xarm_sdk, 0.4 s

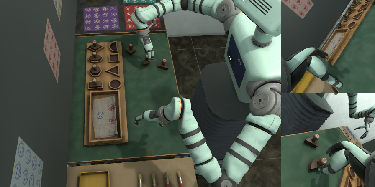R 431 -250 65, 0 0 -100, -25 97 0, 45, tips 13 10 104, 18 68 105, 3 68 105. L 473 173 137, 0 0 -100, -97 26 0, 81, tips 13 10 103, 18 -89 104, 3 -90 106. Base. Camera 581 623 1095, -7 -53 -85, -100 9 3
right.set_servo_cartesian([430.8, -249.7, 64.7, -179.8, -0.1, -165.5])
right.set_gripper_position(478)
right.move_thumb(12.6, 10.3, 104.5)
right.move_index(17.8, 68.3, 105.1)
right.move_middle(3.3, 68.2, 105.2)
left.set_servo_cartesian([472.7, 173.1, 137.3, -179.9, 0.3, -105.1])
left.set_gripper_position(850)
left.move_thumb(12.6, 10.3, 103.1)
left.move_index(17.7, -89.3, 104.1)
left.move_middle(2.9, -89.9, 105.6)
base.move(0.0, 0.0, 0.0)

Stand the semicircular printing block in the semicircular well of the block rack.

right.set_servo_cartesian([430.2, -250.3, 51.4, -179.8, -0.2, -165.5])
right.move_thumb(12.6, 10.4, 104.5)
right.move_index(17.8, 68.1, 104.9)
right.move_middle(3.3, 68.3, 104.9)
left.set_servo_cartesian([472.7, 173.3, 137.3, -179.8, 0.3, -105.1])
left.move_thumb(12.6, 10.7, 103.8)
left.move_index(17.6, -89.4, 104.1)
left.move_middle(3.0, -90.1, 105.5)
base.move(0.2, 0.1, 0.0)
